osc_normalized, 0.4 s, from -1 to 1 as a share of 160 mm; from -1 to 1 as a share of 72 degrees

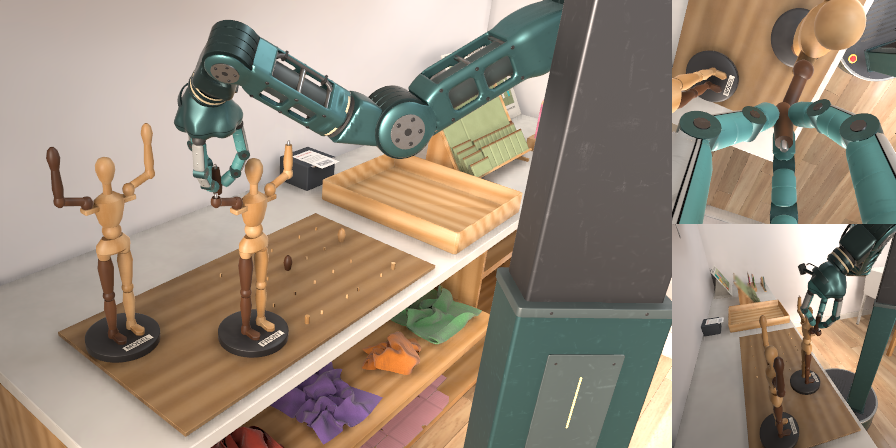R 51 550 358, 18 -6 -98, -74 -66 -10, 10, tips 0 -13 151, 11 6 153, -12 7 152. Base. Camera -921 451 785, 88 -9 -46, -7 -100 6

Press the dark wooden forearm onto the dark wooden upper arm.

[0.000, 0.000, 0.000, 0.000, 0.000, 0.000, 1.00, 0.000, 0.000, 0.000, 0.000, 0.000, 0.000, -0.002, -0.005, 0.008, 0.000, 0.000, 0.000]
